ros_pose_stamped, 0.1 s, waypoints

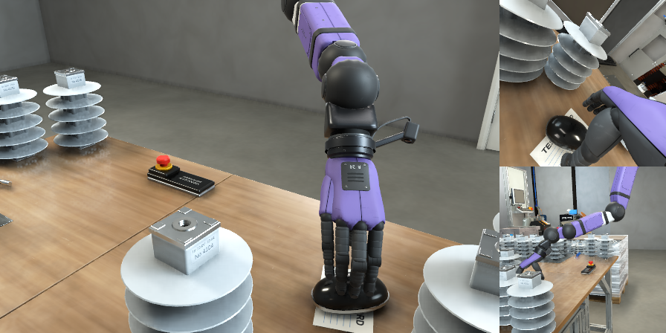R 417 341 69, 0 -1 -100, 86 50 0, 89, tips 15 -5 122, 21 99 120, 4 100 123, -13 101 120, -28 98 100. Base. Camera 883 490 428, -74 -52 -42, -57 82 -1
pose: {position: {x: 0.4169, y: 0.3407, z: 0.0692}, orientation: {x: 0.498, y: 0.867, z: -0.002, w: 0.002}}
gripper: {position: 0.0895}
thumb: {thumb_x: 0.0154, thumb_y: -0.0048, thumb_z: 0.1218}
index: {index_x: 0.0213, index_y: 0.0993, index_z: 0.1201}
middle: {middle_x: 0.0037, middle_y: 0.1000, middle_z: 0.1232}
ring: {ring_x: -0.0126, ring_y: 0.1005, ring_z: 0.1196}
little: {little_x: -0.0279, little_y: 0.0984, little_z: 0.1002}
base: {forward: 0.0000, left: 0.0000, turn_left: 0.000}

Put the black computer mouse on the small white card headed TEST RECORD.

pose: {position: {x: 0.3890, y: 0.3411, z: 0.1200}, orientation: {x: 0.498, y: 0.867, z: -0.003, w: 0.001}}
gripper: {position: 0.0896}
thumb: {thumb_x: 0.0153, thumb_y: -0.0049, thumb_z: 0.1217}
index: {index_x: 0.0212, index_y: 0.0993, index_z: 0.1201}
middle: {middle_x: 0.0038, middle_y: 0.1004, middle_z: 0.1223}
ring: {ring_x: -0.0126, ring_y: 0.1007, ring_z: 0.1190}
little: {little_x: -0.0286, little_y: 0.0983, little_z: 0.1006}
base: {forward: -0.0005, left: 0.0000, turn_left: 0.000}
